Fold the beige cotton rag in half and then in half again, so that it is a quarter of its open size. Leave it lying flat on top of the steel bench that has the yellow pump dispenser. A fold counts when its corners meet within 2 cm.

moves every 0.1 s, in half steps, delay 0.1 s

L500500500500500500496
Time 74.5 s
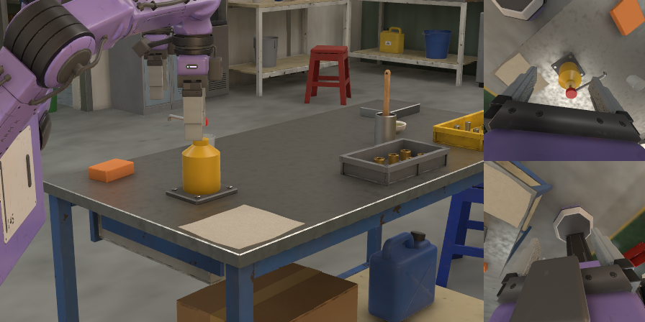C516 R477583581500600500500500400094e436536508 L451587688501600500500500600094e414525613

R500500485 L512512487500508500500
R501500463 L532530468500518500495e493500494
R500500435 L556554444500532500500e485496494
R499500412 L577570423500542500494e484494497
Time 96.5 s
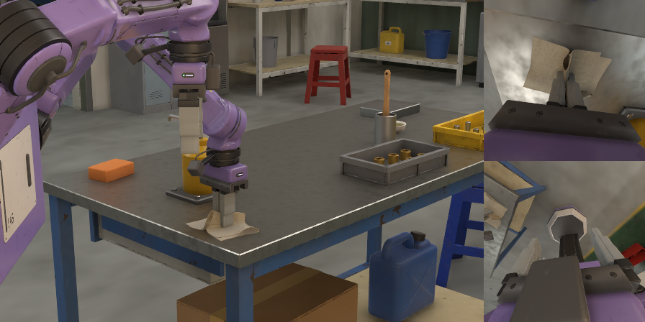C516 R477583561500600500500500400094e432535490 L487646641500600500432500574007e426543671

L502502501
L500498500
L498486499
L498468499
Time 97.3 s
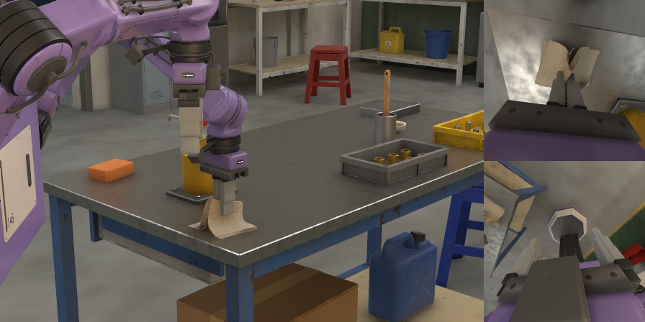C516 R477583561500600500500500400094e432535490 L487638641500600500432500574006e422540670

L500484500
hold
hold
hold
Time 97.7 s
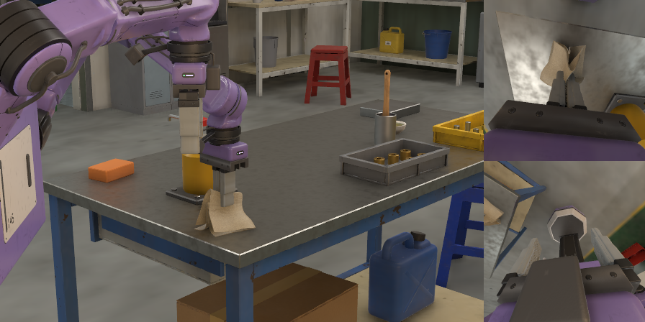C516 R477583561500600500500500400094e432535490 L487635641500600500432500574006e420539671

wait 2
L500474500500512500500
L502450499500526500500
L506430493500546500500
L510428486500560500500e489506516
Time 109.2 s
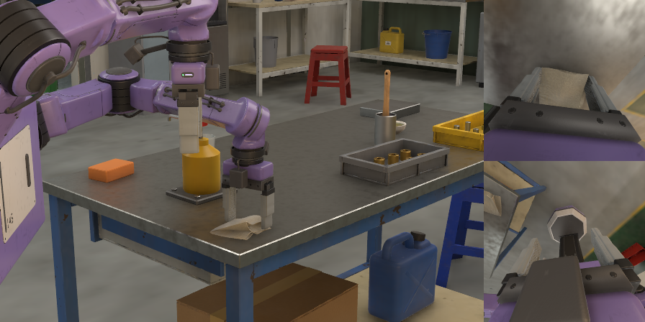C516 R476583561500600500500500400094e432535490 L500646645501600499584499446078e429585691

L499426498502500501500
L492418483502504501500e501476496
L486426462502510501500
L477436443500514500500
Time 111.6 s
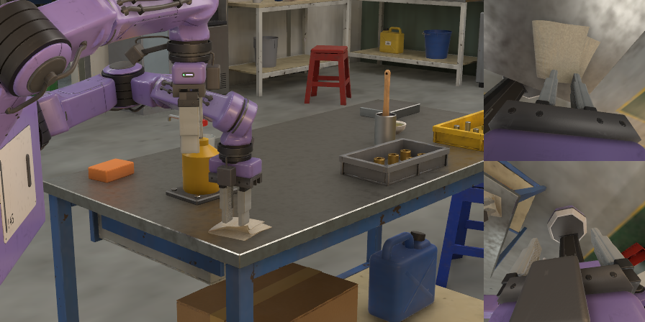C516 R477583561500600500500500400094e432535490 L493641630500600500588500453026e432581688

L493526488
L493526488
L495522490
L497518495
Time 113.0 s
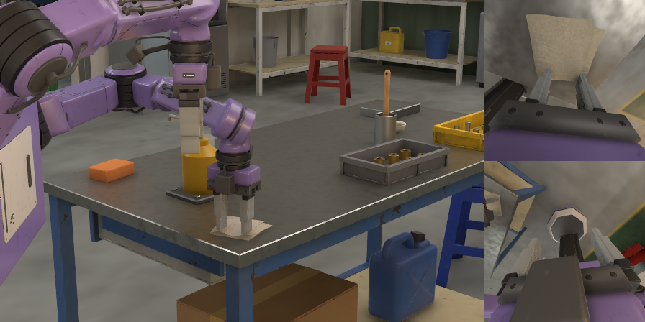C516 R477583561500600500500500400094e432535490 L492643628500600500588500453059e433581687

L524426545
L527434550
L522454538
hold
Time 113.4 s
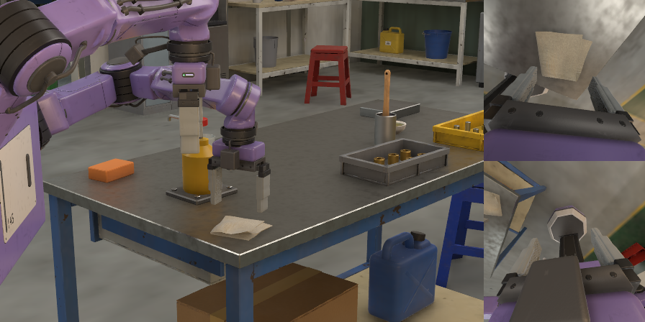C516 R477583561500600500500500400094e432535490 L495632634500600500588500453094e432579688

L505490510
hold
hold
R512516524507502498492 L491506510500496500488
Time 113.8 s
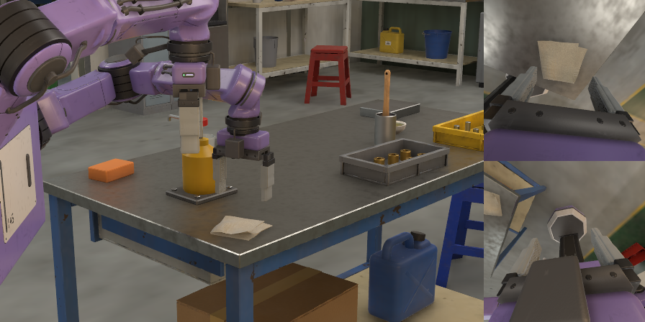C516 R477583561500600500500500400094e432535490 L497629637500600500588500453094e431578688

R524534551515502498482 L482512518500494500471
R541556581524504497500 L471520529500490500500
R551568601528506496489 L464526535500486500483
R558576613533506495500 L459530540500484500500
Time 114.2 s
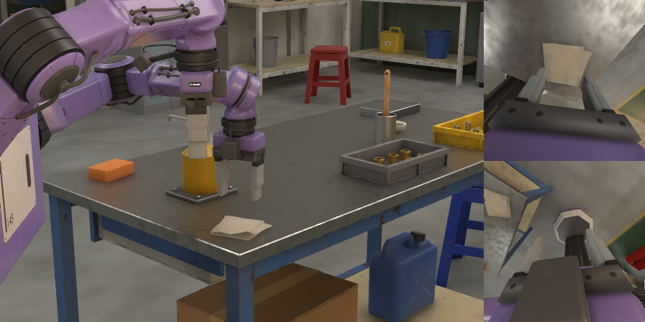C516 R480588568501600507498507400065e435537492 L494630639500600500590500456051e429578690

R559578618535506496489 L456530541500484500483
R560580620537506496500 L456530543500484500500
R560580620537506496490 L456530543499486502486
R560582620537508496500e552570549 L459532540499486502500
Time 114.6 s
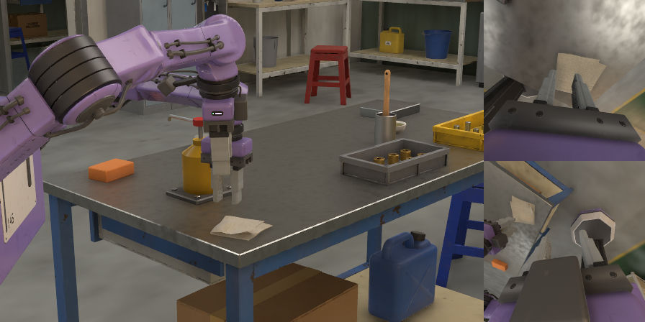C516 R489599585503597524496524403044e445546498 L488635646501600500593500463018e421581695

R560580620537508494489e549572554 L462534537499486502495
R560580620537508494500e544578557 L469536528500488500500
R560580620538506497489e541586560 L477540522
R560580620538506497500 L486540512
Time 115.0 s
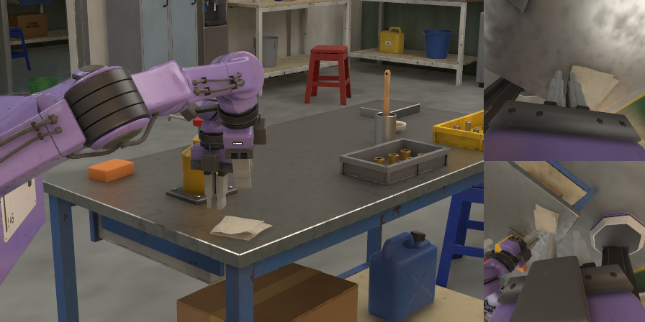C516 R498611603506591541493541409022e453557507 L483640651500600500595500470012e414585698

R563580619538506497489 L494538507
R563580619537506496500 L498530501
R561580618537506496495 L500524500
R556580613534506498500 L498516499
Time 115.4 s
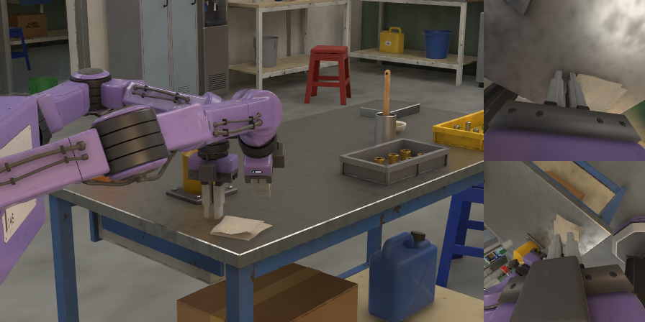C516 R508623621508582557491557419002e458571517 L482646652500600500596500471012e412586699

R550580605532506497495 L500512500
R538576582526506497500
R524572559520504497500
R512566537
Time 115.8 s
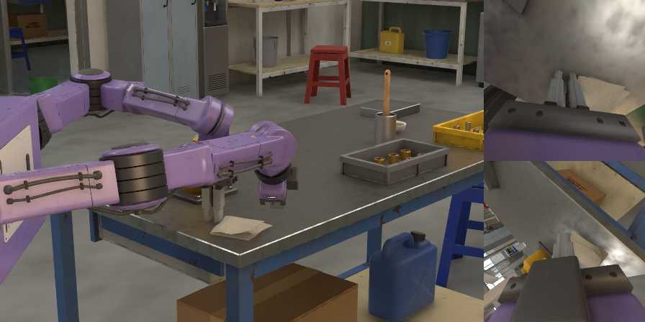C516 R514634635510573568489568428000e457587532 L481647652500600500596500471011e412587699

R503556520
R499538510
hold
hold
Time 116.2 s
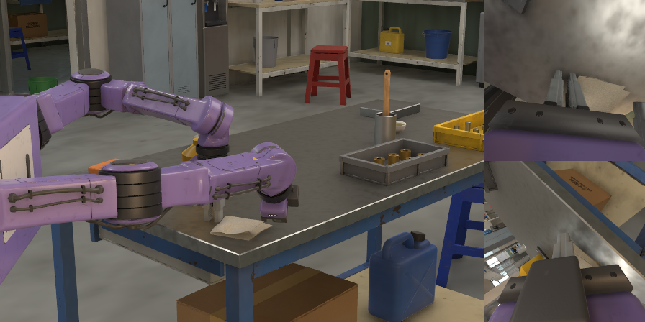C516 R515643640511569571489572431000e455595537 L481647652500600500596500471011e412587699

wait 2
R500502500
R501506498
R501510498
R501514496
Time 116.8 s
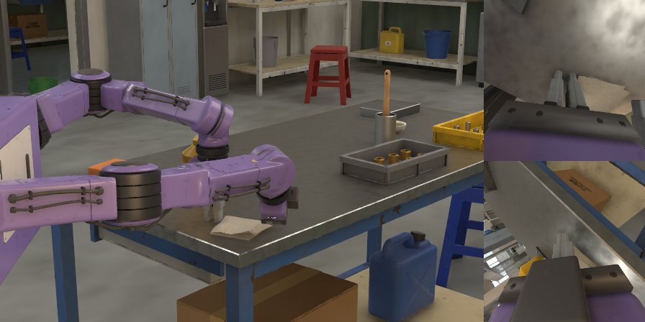C516 R515644640511569571489572431000e455595537 L481647652500600500596500471011e412587699

R499516498
R499516498
R499516498
R498514499
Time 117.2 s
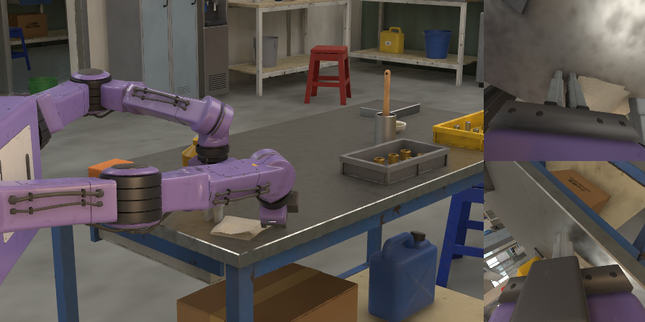C516 R515646639511569571489572431000e455597537 L481647652500600500596500471011e412587699

R500500500 L500500500
hold
hold
hold
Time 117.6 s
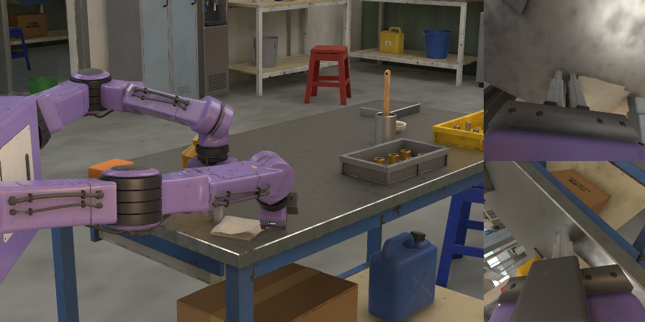C516 R515646639511569571489572432000e455597537 L481647652500600500596500471012e412587699

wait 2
R498500501
R493500504
R488500507
R488500507
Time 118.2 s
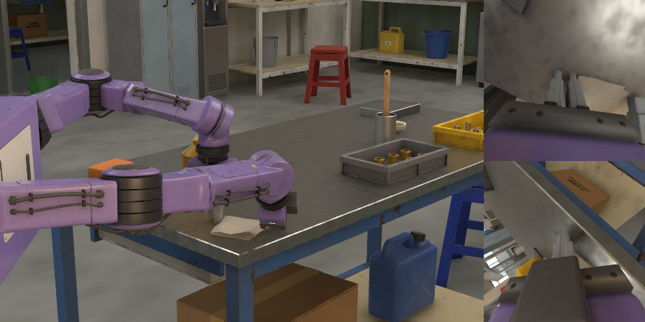C516 R514646640511569571489572431000e455597537 L481647652500600500596500471011e412587699

R488500507
R488500507
R488500507
R488500507
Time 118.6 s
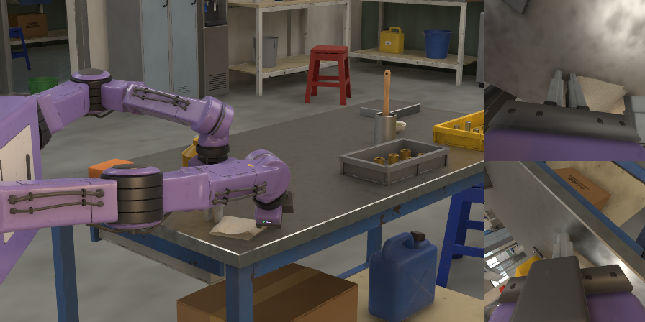C516 R513646641511569571489572431000e455596536 L481647652500600500596500471011e412587699

R488500505
R490500505
R491500503
R493500504
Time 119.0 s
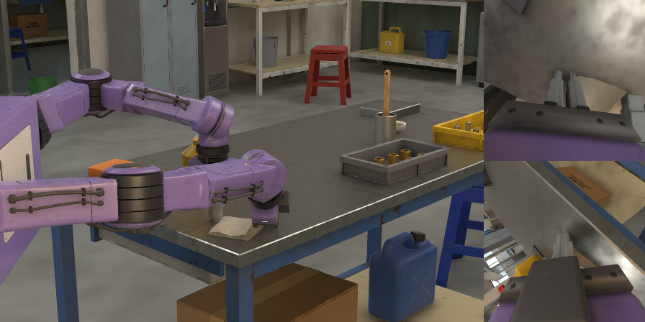C516 R511646642511569571489572431000e456596535 L481647652500600500596500471011e412587699

R493500502
hold
hold
hold
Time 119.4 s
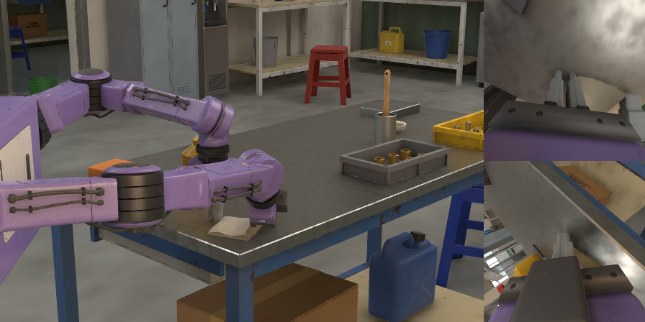C516 R510646642511569571489572431000e456595535 L481647652500600500596500471011e412587699

hold
R507498498
R514496494
R522494490
R525494487
R522494488502502507500
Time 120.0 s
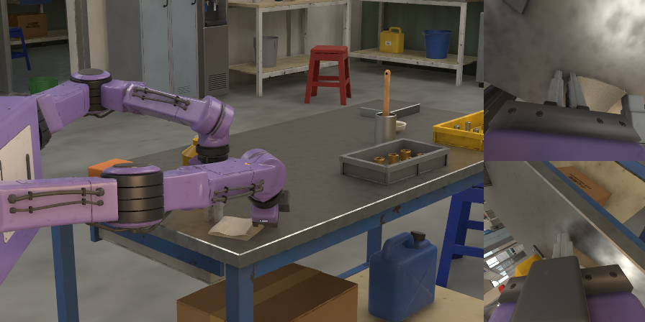C516 R512646641511569571489572431000e456596536 L481647652500600500596500471011e412587699

R521494492504506516500
R518494497504508522500
R513496500503508520500
hold
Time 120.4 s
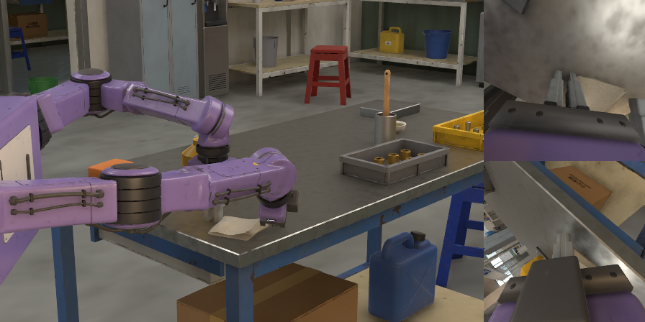C516 R515645640509569572484572433000e454597539 L481647652500600500596500471011e412587699

hold
hold
hold
hold
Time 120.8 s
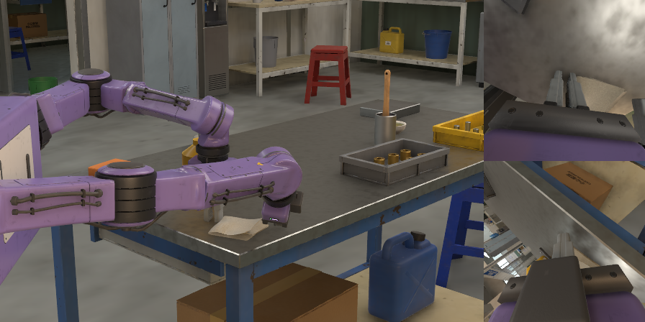C516 R516645640507569572478571433000e452597542 L481647652500600500596500471011e412587699

R498500499
R493500502
R491500503502502501500
R486500504
R486500504501502502500
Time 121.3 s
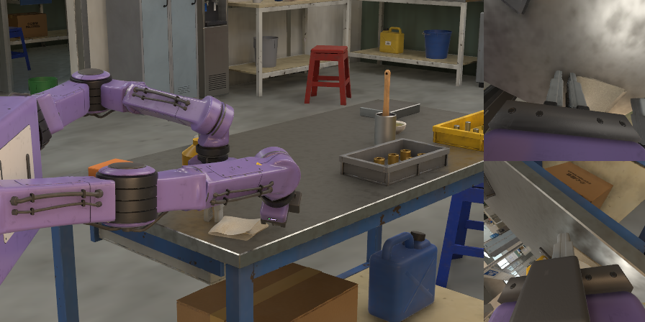C516 R515645640507569572478572434000e453597541 L481647652500600500596500471012e412587699

R484500504501502502500
R484500506
R484500506499502502500
R484500506499502502500
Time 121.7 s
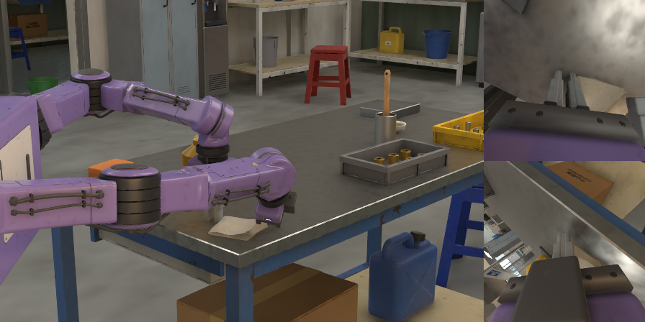C516 R513645641507569572477572434000e454597538 L481647652500600500596500471011e412587699

R484500506499504502500
R484502504
R489506501
R493510502
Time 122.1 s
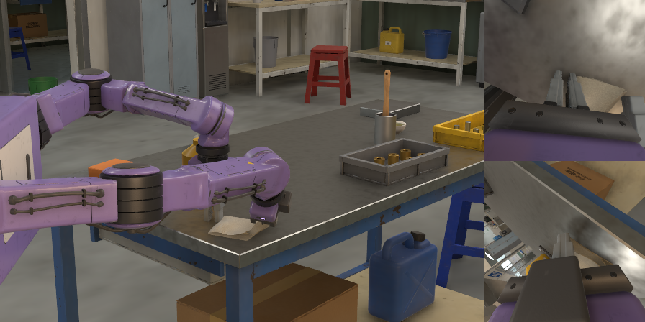C516 R510645642508569572475571435000e455596536 L481647652500600500596500471012e412587699

R496514501
R498516501
R500500500
hold
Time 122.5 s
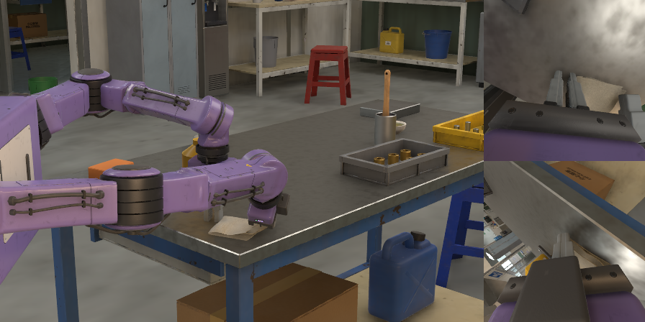C516 R510646642508568572475572435000e455596536 L481647652500600500596500471012e412587699

hold
hold
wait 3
R498500501
hold
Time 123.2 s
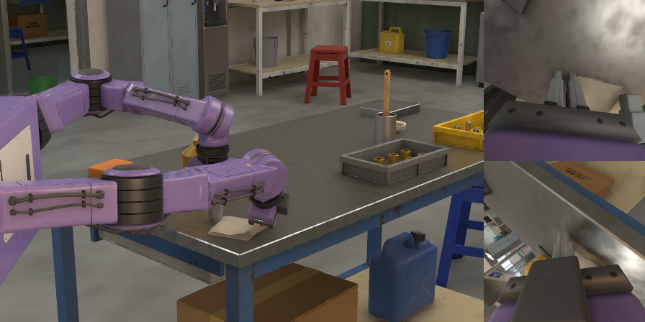C516 R510646642508569572475571435000e455596536 L481647652500600500596500471012e412587699

R495500503
R495500503
R495500503
R495502503
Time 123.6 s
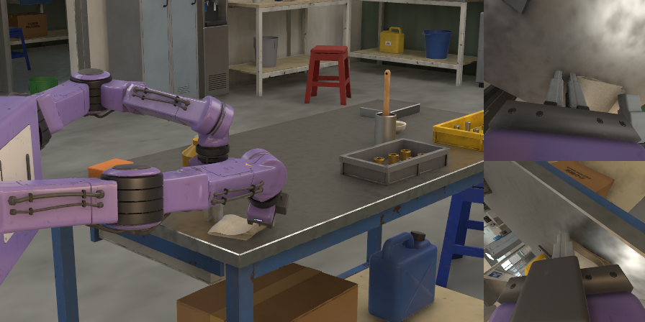C516 R509646642508569572475571435000e455596536 L481647652500600500596500471011e412587699

R493502502
R493502502
R493500502
R495500503
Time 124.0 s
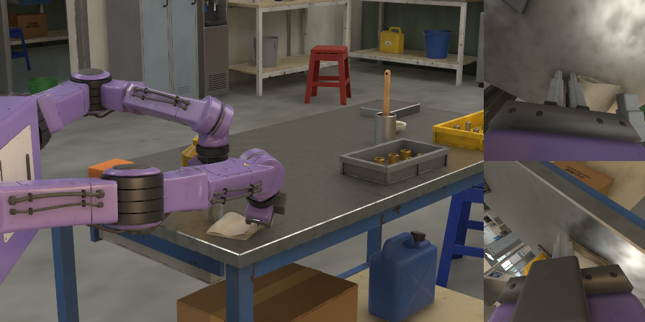C516 R508646643508569572475571435000e456596535 L481647652500600500596500471012e412587699

hold
hold
hold
L500486500498500499500
L500472500496500499500
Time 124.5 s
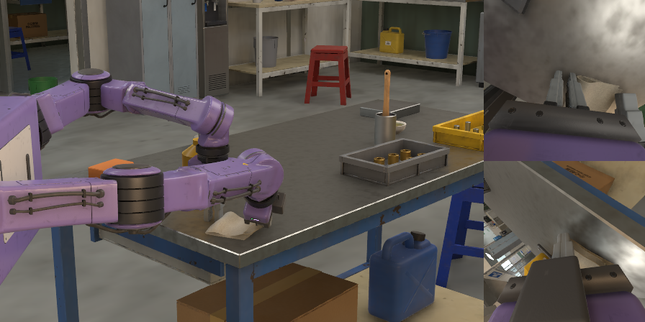C516 R508646643508569572475571435000e456596535 L481647652500600500596500471012e412587699

L505462497492500498500
L512462495490500497500
L519472493488496497500
L524484490488492499500
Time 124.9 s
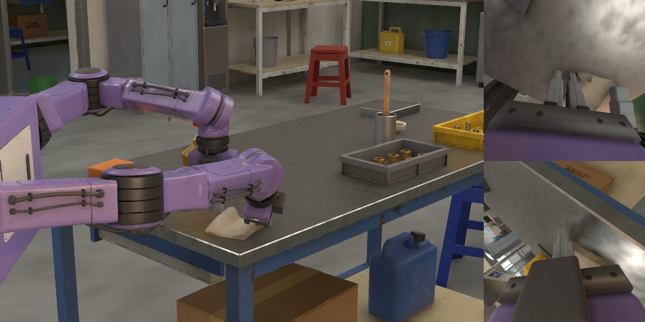C516 R508646643508569572475571435000e456596535 L482643652501600497596498471012e411586699

L522500490
L517510491
L514518494
L512518495
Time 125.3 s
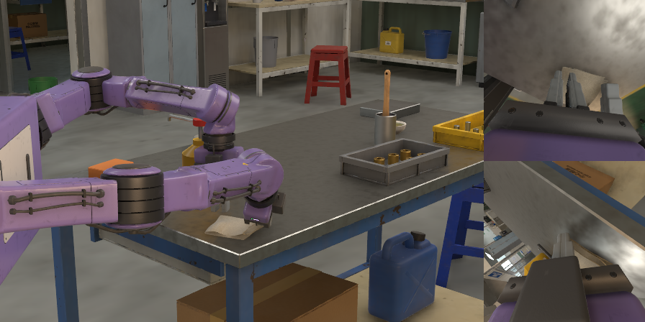C516 R508646643508569572475571435000e456596535 L485642651502600492596496474012e413585699

L512516495
L509514497
hold
hold
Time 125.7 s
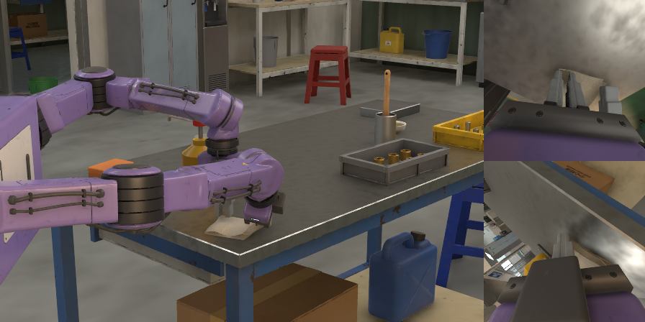C516 R508646643508569572475571435000e456596535 L487644650502600492596496474012e415585698

hold
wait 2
L496498501
L489498501501500504500
L485496502503500505500
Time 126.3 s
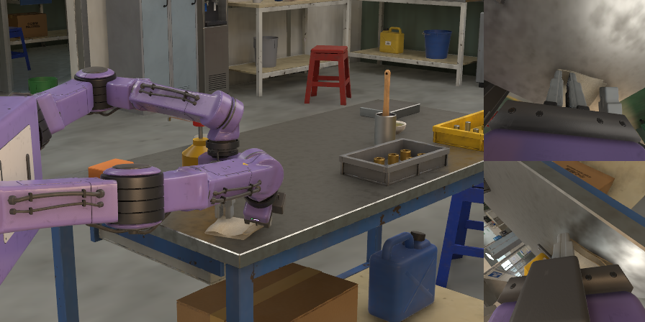C516 R508646643508569572475571435000e456596535 L487645650502600492597496474012e415586698

L483496501504500507500
L483496501504500507500
L482498503504500507500
L482500503503500509500
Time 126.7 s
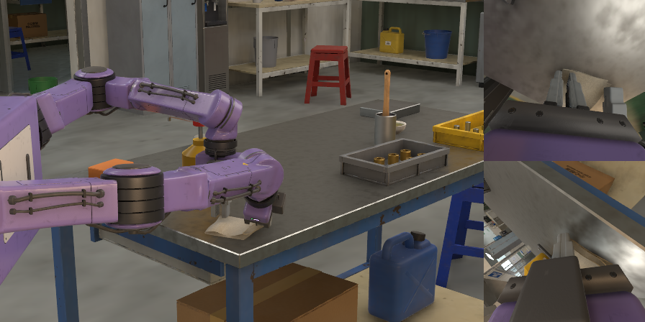C516 R508646643508569572475571435000e456596535 L485644650499600493597499474012e414585698

L482502503
L487506502502500507500
L491510502
L496514501
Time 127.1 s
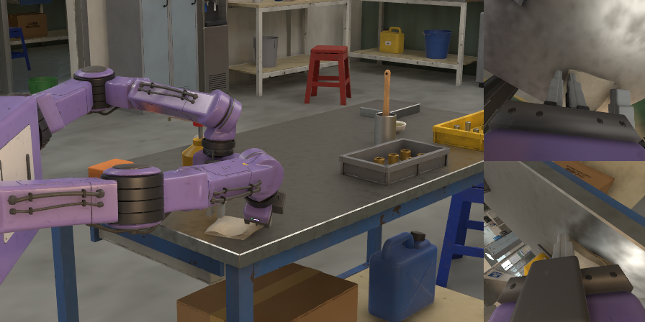C516 R508646643508569572475571435000e456596535 L482644651495600495597503474012e414585698

L498516499
L500516500
L500516500
R500500500 L500500500
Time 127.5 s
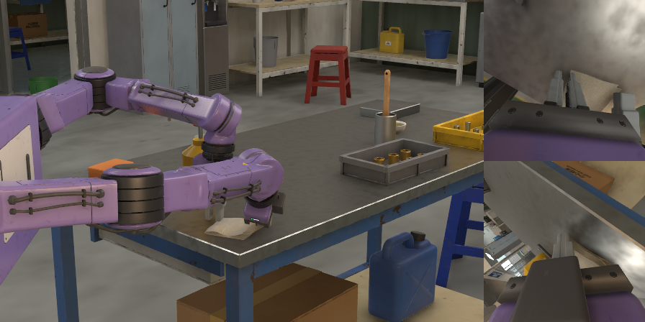C516 R508646643508569572475571435000e456596535 L482646651494600495596505474011e415585698

hold
hold
hold
hold
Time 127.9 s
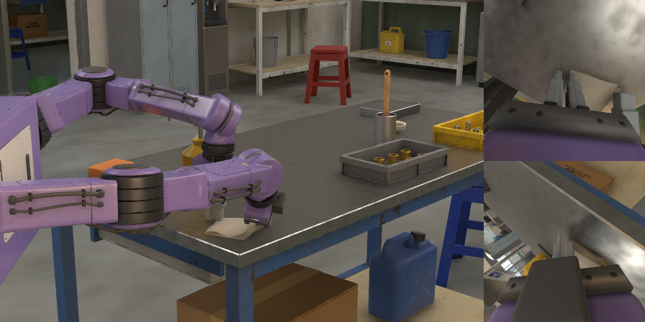C516 R508646643508569572475571435000e456596535 L482646651494600495596504474011e415585698

hold
L502500499
hold
L505500497
hold
L507502498
